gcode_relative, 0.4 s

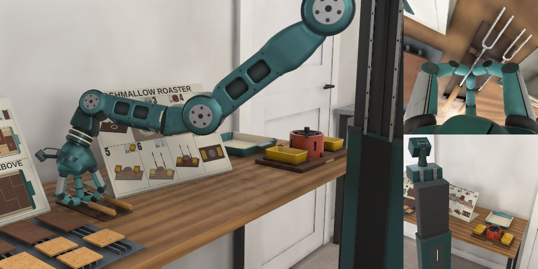R 584 -255 14, -6 -16 -98, -85 -52 14, 9, tips 0 -13 137, 11 6 137, -12 7 137. Base. Camera 637 897 408, -29 -94 -20, -95 30 0

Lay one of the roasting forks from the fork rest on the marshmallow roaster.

G91 G1 X0.0 Y0.0 Z0.0 A0.0 B0.0 C0.0 S0.0
M100 (thumb) 0.0 0.5 -1.5
M100 (index) -4.3 -2.1 -2.3
M100 (middle) 4.4 -1.9 -2.4
